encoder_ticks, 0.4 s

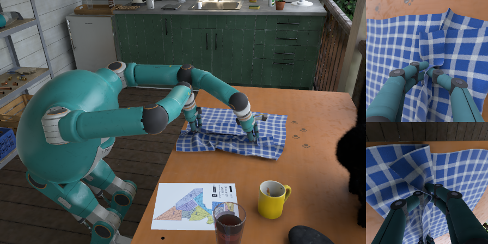R joints 129 28 -84 92 87 -65 4, 483 168 42, 16 31 -94, -3 95 31, 0, tips 0 -4 145, 12 3 147, -12 4 147. L joints 122 35 -85 51 -110 87 -46, 733 160 33, 29 37 -88, 5 -93 -37, 0, tips 0 6 143, 12 -4 145, -12 -6 144. Torso joints 309. Camera 736 -1013 783, -22 83 -50, 97 24 -4
3519,2364,1094,3091,3040,1311,2095,0,0,-4,145,12,3,147,-12,4,147,3434,2447,1086,2631,793,3042,1520,0,0,6,143,12,-4,145,-12,-6,144,309

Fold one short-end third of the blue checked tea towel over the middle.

3519,2364,1094,3091,3040,1311,2095,0,0,26,125,12,-21,132,-12,-22,132,3433,2458,1086,2641,793,3043,1520,20,0,20,146,12,-19,147,-12,-19,147,309
